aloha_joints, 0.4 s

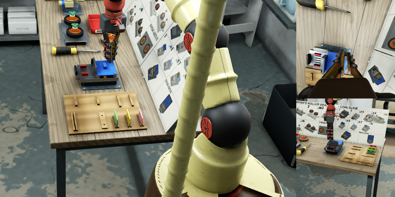R joints 7 44 20 59 -1 57 0, 765 -105 81, 0 1 -100, -10 -100 -1, 8. Torso joints 254. Base. Camera -655 734 1113, 65 -48 -60, -53 -84 10
[0.114, 0.773, 0.348, 1.026, -0.015, 0.994, -0.008, 0.06, 0.254, 0.000, 0.000, 0.000]

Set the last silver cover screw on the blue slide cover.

[0.115, 0.776, 0.348, 1.024, -0.021, 0.993, 0.127, 0.04, 0.254, 0.000, 0.000, 0.000]
